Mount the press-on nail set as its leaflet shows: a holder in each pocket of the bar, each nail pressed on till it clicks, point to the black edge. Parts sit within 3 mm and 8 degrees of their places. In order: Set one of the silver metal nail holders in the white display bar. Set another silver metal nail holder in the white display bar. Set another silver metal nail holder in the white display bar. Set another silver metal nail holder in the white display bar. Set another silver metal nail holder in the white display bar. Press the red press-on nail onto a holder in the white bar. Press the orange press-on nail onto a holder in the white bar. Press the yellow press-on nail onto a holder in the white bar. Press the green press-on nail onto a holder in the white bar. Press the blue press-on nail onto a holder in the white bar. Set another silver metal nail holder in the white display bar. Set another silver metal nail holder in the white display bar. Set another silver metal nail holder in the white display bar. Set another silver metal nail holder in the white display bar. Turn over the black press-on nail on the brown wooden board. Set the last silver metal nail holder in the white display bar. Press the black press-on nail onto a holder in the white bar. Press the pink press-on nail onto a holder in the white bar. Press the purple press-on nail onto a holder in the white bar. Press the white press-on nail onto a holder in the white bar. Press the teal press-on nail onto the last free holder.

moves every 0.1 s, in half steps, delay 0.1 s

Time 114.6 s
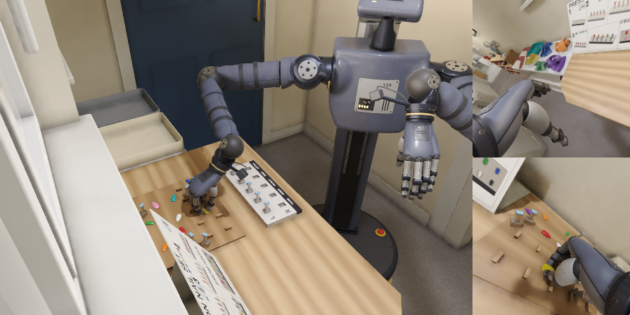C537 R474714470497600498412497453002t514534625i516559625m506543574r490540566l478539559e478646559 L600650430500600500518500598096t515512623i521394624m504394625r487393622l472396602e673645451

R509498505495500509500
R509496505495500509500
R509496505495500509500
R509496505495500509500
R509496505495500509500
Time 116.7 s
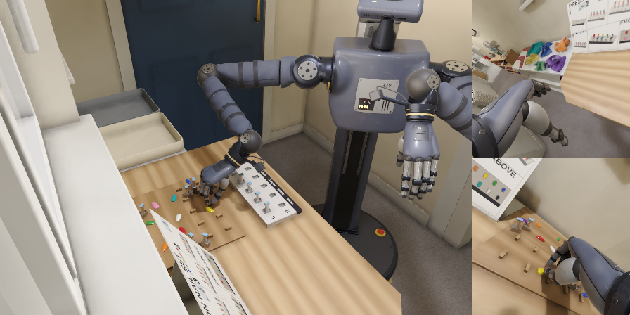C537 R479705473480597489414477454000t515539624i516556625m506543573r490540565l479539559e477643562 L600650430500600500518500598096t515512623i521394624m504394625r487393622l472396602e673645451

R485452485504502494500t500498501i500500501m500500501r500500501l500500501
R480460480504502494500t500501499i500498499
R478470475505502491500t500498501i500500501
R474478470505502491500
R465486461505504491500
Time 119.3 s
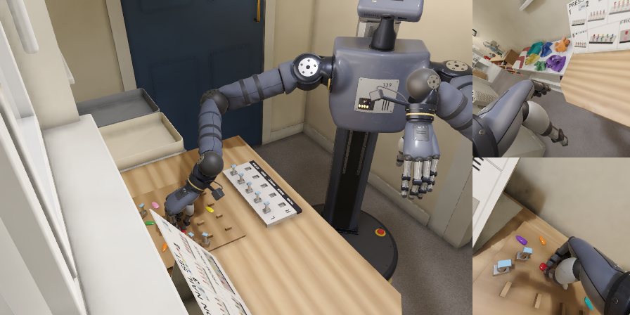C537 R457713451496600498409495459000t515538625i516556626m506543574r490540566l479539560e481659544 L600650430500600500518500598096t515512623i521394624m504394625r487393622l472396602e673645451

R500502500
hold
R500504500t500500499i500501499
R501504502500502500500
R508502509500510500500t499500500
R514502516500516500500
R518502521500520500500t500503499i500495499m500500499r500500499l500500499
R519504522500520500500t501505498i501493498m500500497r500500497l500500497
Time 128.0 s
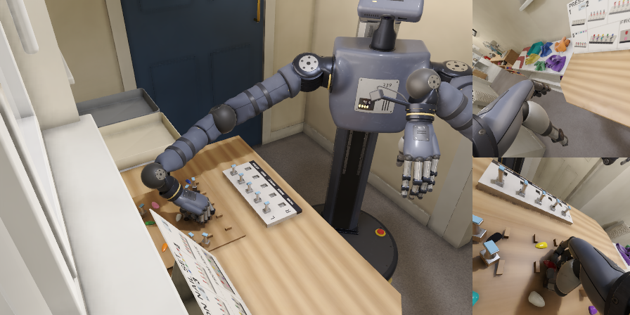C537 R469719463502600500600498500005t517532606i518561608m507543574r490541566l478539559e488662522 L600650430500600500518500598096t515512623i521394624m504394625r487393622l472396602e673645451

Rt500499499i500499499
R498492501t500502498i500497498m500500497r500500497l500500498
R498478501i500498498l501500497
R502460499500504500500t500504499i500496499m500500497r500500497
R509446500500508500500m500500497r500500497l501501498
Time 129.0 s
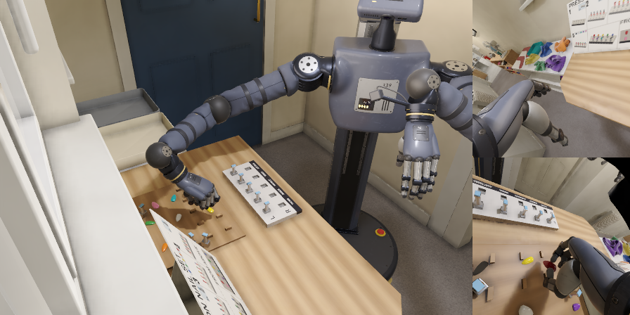C537 R476703464501600500598499479005t517532607i518560608m507543567r491540559l479540554e481659538 L600650430500600500518500598096t515512623i521394624m504394625r487393622l472396602e673645451

R557484506500538500500
R558488507499538498500m500501499r499501499l500501499
R556490508499536498500e487458560
R555494506500536500500
R555496506500536500500
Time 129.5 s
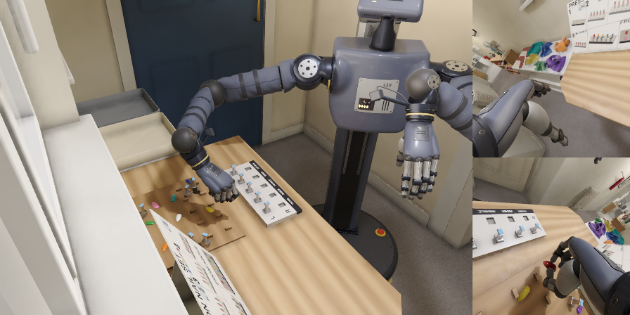C537 R491699466500600500584500446006t517532607i518560608m507544565r490542558l478541552e478650554 L600650430500600500518500598096t515512623i521394624m504394625r487393622l472396602e673645451

R557500506499536498500
R557502506499536498500
R560504507500536500500
R562506506499536503500
R564508507498532501500
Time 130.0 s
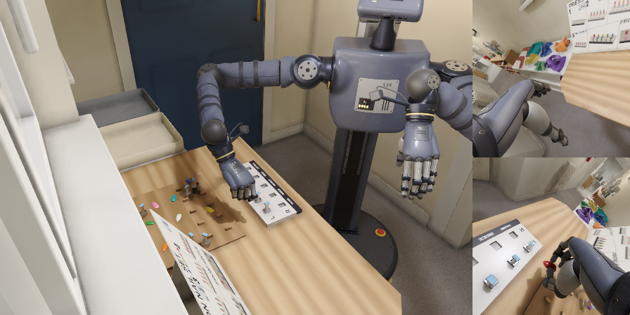C537 R507699467500600500561500421006t517532607i518560608m507544565r490542558l478541552e477641562 L600650430500600500518500598096t515512623i521394624m504394625r487393622l472396602e673645451

R566512510499520498500
R552520510499510498500
R532526503
R513522501
R504512500
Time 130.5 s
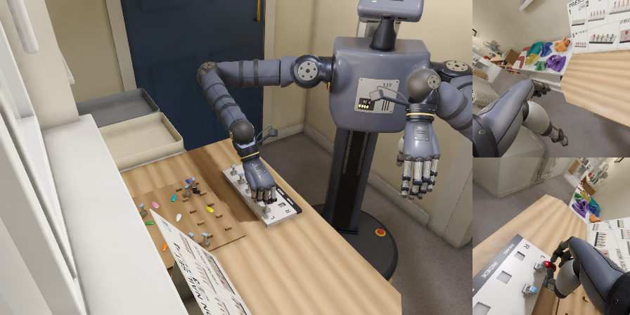C537 R521704468500600499550499414006t517532607i518560608m507544565r490542558l478541552e477643561 L600650430500600500518500598096t515512623i521394624m504394625r487393622l472396602e673645451

hold
hold
hold
R500500500500502500500
R503502501
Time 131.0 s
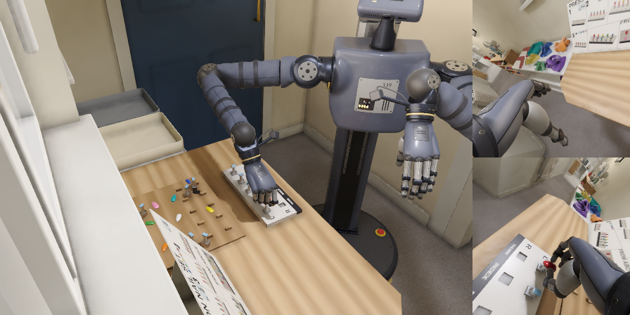C537 R521705468500600499550499413006t517532607i518560608m507544565r490542558l478541552e478644561 L600650430500600500518500598096t515512623i521394624m504394625r487393622l472396602e673645451

R504506500501502502500
R502508499
R500508500
R500508500
R500506500
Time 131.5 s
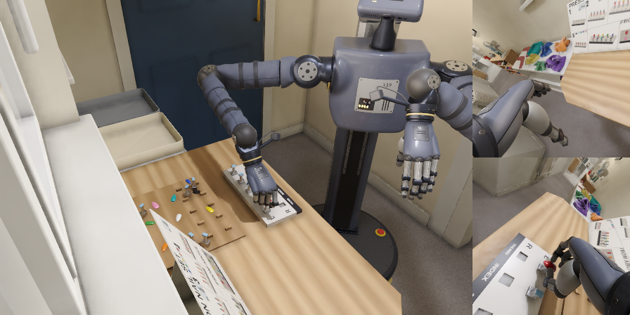C537 R521707468499600499549500413006t517532607i518560608m507544565r490542558l478541552e478645560 L600650430500600500518500598096t515512623i521394624m504394625r487393622l472396602e673645451

hold
R500500500
hold
hold
hold
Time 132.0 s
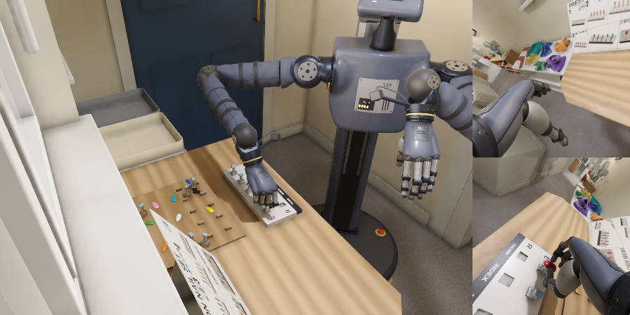C537 R521707468499600500549500413006t517532607i518560608m507544565r490542558l478541552e478645560 L600650430500600500518500598096t515512623i521394624m504394625r487393622l472396602e673645451

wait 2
R501500502t500501499i500498499
R501498502t500500501i500499500
R500500500t500498500i500502500
Rt500496501i500503500
Rt500494501i499507500m500500502r500499502l500499501
R500498500t500497500m500499505r500500503l500500503
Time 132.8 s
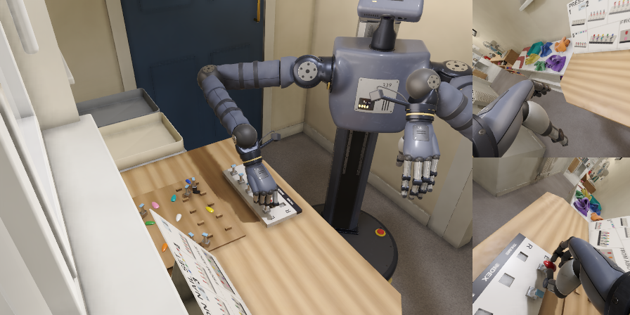C537 R521707468499600500549500413010t517529608i518563608m507544565r490542558l478541552e478645560 L600650430500600500518500598096t515512623i521394624m504394625r487393622l472396602e673645451

R500494500t500499499m500500506r500500504l501498505
R500490500m500500506r500500504l500499503
R497484499m500500504r500500502
R489476494500502500500m500500503r500500502l500500502
R464472483500510500500r500500502
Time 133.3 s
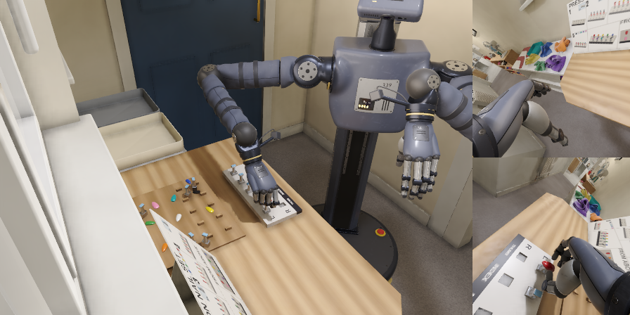C537 R521704468499600500549500413014t517527607i517567608m507543573r490541563l478540557e477644561 L600650430500600500518500598096t515512623i521394624m504394625r487393622l472396602e673645451

R440476474500520500500
R425484468500542500500r500499501l501500501
R419490464499562498500r500499501
R418492462500570500500
R417494460500574500500
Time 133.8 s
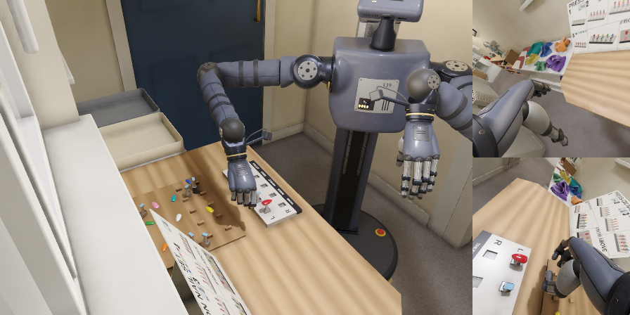C537 R502699460500600500514500401014t517527607i517567608m507544574r490541565l479540559e477644560 L600650430500600500518500598096t515512623i521394624m504394625r487393622l472396602e673645451

R417496460500574500500
R416496463501574502500
R417498465499576503500
R416498463499576503500
R417500460501574502500
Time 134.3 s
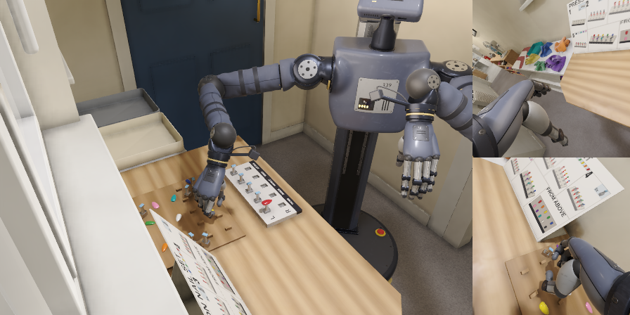C537 R479698451501600500446500416014t517527607i517567608m507544574r490540566l479540559e479655549 L600650430500600500518500598096t515512623i521394624m504394625r487393622l472396602e673645451

R416502458501574502500
R411504456499572503500
R407506458499566503500
R415514461501546502500
R428520466501526502500
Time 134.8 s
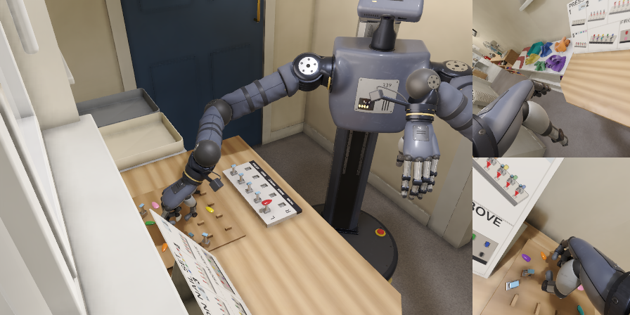C537 R455699439501600499406501466014t517527607i517568608m507544574r490540566l479540559e486664526 L600650430500600500518500598096t515512623i521394624m504394625r487393622l472396602e673645451

R453524477e514496463
R475524489
R492516497
hold
R502500499501500502500
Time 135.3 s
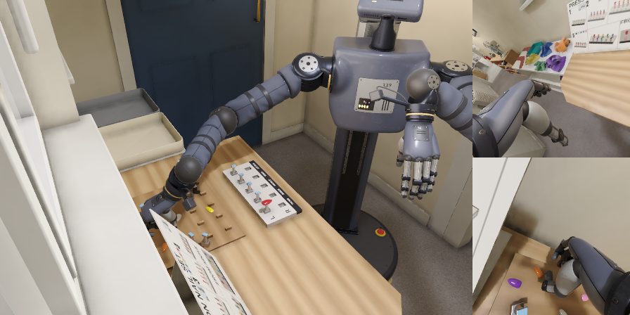C537 R445704435501600500404501472014t517527607i517568608m507544574r490540566l479540559e489664521 L600650430500600500518500598096t515512623i521394624m504394625r487393622l472396602e673645451

R500500500
hold
R501502502
R505516502499502503500
R508532503
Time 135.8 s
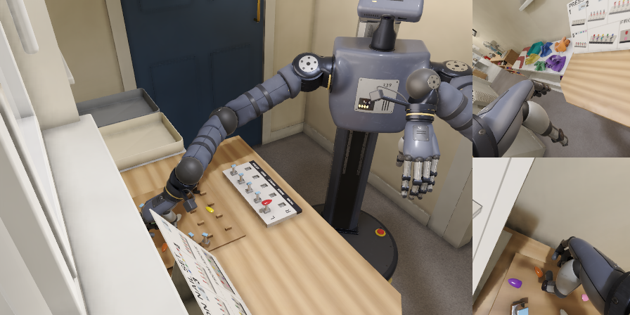C537 R446705436500600500404500473014t517527607i517568608m507544574r490540566l479540559e489665521 L600650430500600500518500598096t515512623i521394624m504394625r487393622l472396602e673645451

R508548503499500503500
R503552501499500503500
R501546502
R501532502
R500518500
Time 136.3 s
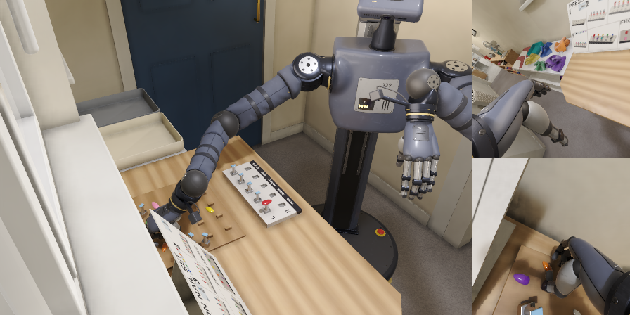C537 R447717436498600500404498473014t517527607i517568608m507544574r490540566l479540559e490669522 L600650430500600500518500598096t515512623i521394624m504394625r487393622l472396602e673645451

hold
hold
hold
Rt500504500i500496500
Rt500505500i500495500
Ri500495500
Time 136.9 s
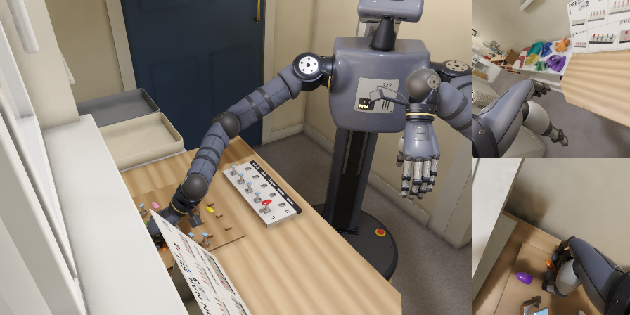C537 R447718436498600499404498473010t517529607i518564608m507544574r490540566l479540559e490670522 L600650430500600500518500598096t515512623i521394624m504394625r487393622l472396602e673645451

Ri500495500
Ri500495500
Rt500502500i500495500
Rt500503500i500495500
Rt500499500i500499500
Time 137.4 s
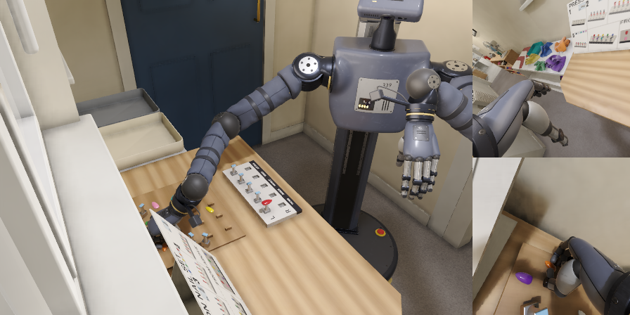C537 R447718436498600499404498473004t517532607i518558608m507544574r490540566l479540559e490670522 L600650430500600500518500598096t515512623i521394624m504394625r487393622l472396602e673645451

Rt501502498i501497498m500500499r500500499l500500499
Rt501503497i501496497m500500497r500500497l500500497
Rt501505498
R500502500t500504498m500500497r500500497l501500498
R500502500m500500497r500500497l501501498
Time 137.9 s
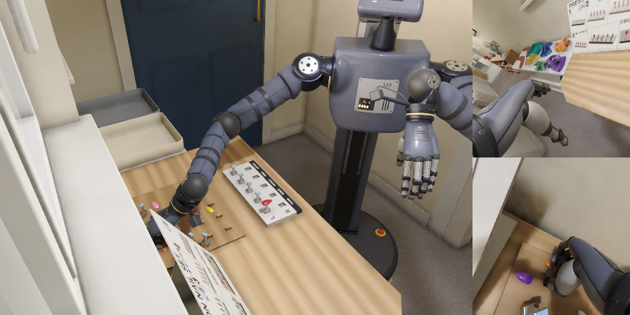C537 R447719436498600499404498473004t517533606i518559608m507544571r490540562l479540556e490670522 L600650430500600500518500598096t515512623i521394624m504394625r487393622l472396602e673645451

Ri501495498m500500497l500501498
Rm500500497r500500497l500500498
Rm500500497r500501498l500500498
R500498500
R499484498m500501498r500501499l500501499
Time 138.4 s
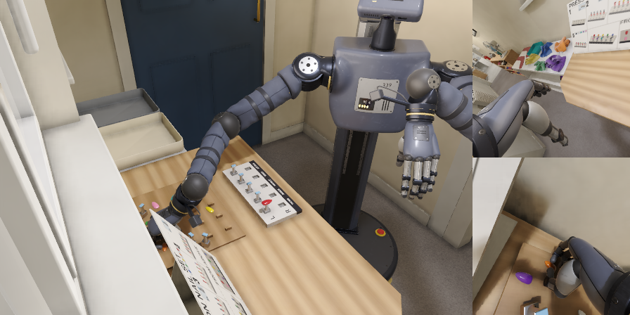C537 R447718436498600500404498473004t517533607i519559608m507544566r490541559l479540553e490670522 L600650430500600500518500598096t515512623i521394624m504394625r487393622l472396602e673645451

R499468498
R506452504500494500500t501503498r500501499
R516444512500488500500
R528448518500480500500
R538458523500472500500
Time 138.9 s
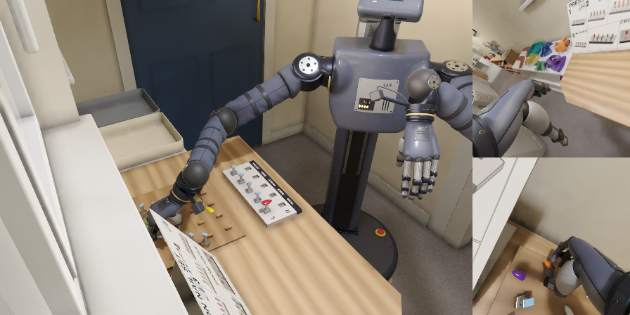C537 R450706438497600499406497465004t517533607i519559608m507545565r490542558l478541553e487666527 L600650430500600500518500598096t515512623i521394624m504394625r487393622l472396602e673645451

R539470524502466499500
R536478523502464499500
R536482523502464499500
R537486525501462497500
R538490527501462497500
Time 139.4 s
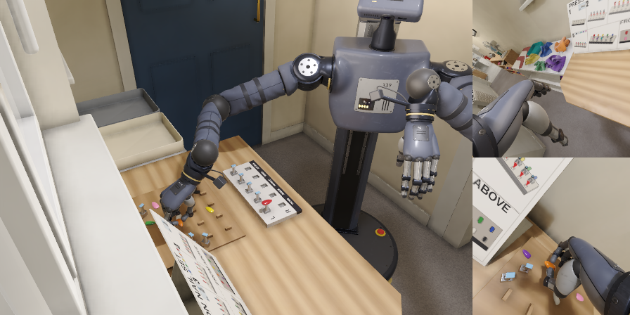C537 R460700445498600500423498436004t518533607i519559608m507545565r490542558l478541553e481661542 L600650430500600500518500598096t515512623i521394624m504394625r487393622l472396602e673645451

R540492526500462500500
R540496526500462500500
R540498526501464497500
R537498525501464497500
R537498525501462497500
